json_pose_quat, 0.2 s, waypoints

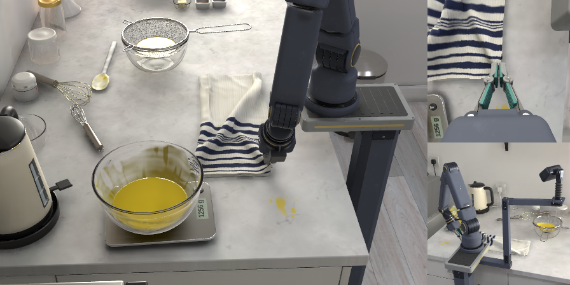R 266 138 40, 0 -50 -86, -100 0 0, 2. Camera 441 1156 879, -4 -79 -62, -100 4 0
{"arm": {"position": [0.266, 0.138, 0.040], "rotation": [0.184, 0.682, -0.683, 0.186], "gripper": 0.002}}

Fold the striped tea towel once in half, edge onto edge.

{"arm": {"position": [0.267, 0.140, 0.032], "rotation": [0.183, 0.682, -0.683, 0.185], "gripper": 0.000}}
